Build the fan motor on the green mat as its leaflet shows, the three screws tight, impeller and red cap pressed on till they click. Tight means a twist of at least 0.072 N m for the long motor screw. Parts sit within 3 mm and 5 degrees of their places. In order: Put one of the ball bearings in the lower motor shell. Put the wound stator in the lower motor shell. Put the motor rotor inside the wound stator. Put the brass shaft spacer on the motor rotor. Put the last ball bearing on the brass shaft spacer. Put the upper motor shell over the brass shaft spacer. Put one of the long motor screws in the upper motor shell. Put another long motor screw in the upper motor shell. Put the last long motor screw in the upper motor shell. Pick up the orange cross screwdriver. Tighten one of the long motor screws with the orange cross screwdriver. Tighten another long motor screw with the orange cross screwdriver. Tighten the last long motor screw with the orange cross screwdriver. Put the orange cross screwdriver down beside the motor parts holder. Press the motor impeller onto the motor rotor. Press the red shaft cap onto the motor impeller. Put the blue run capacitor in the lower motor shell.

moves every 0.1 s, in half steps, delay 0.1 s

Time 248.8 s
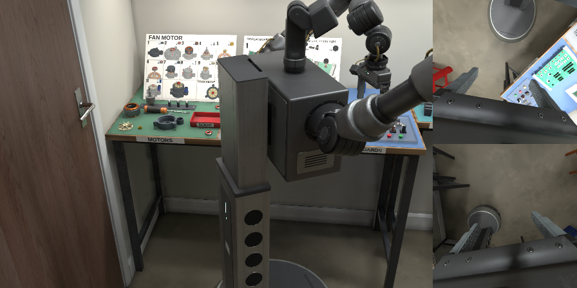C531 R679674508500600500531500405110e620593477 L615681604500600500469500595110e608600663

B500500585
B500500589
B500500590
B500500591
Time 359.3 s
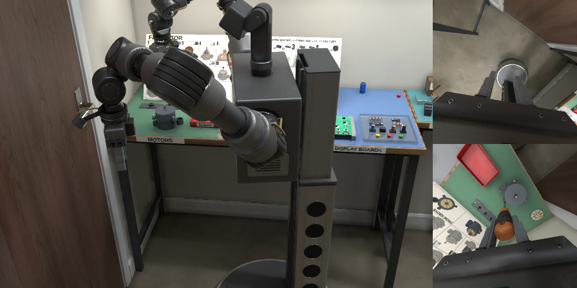C531 R440689706499600501434500425031e500604719 L432669510500600500487500599039e478594467

R501504498497616498500e497494493
R501504498497616498500
R501504498498616499500
R499504497498616499500
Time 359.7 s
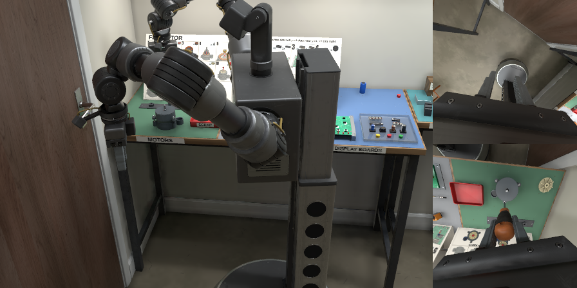C531 R440689706500600501400500494031e500604719 L433669511500600500487500599039e478594467

R499504497497616501500e498506503
R501504498497616501500e502494497
R500504500497616501500
R498504499497618501500
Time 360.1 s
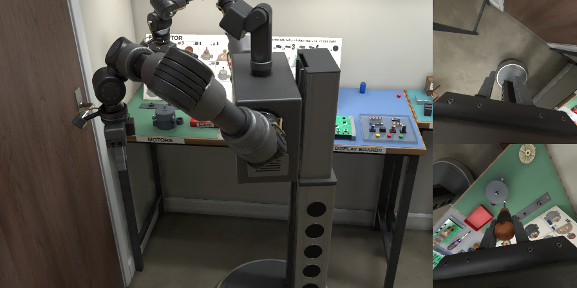C531 R440689706500600501425499566031e499604719 L433669511500600500487500599039e478594467

R498504499497616501500
R500504500497616501500e503502502
R500504500499614502500e505494496
R499504497499614502500
